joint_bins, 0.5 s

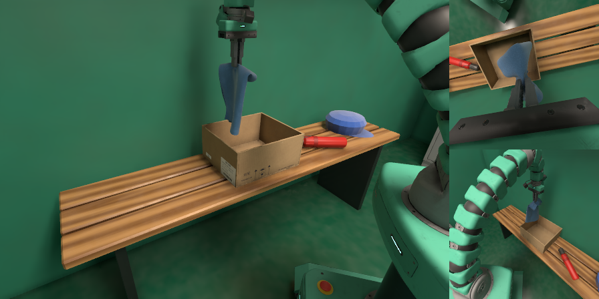R joints 17 14 10 8 -14 34 12, 559 -336 394, 1 0 -100, 71 70 0, 7. Torso joints 32. Camera 390 493 542, 21 -85 -48, -97 -25 1

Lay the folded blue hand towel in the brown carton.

128 128 129 132 127 123 130 10 128
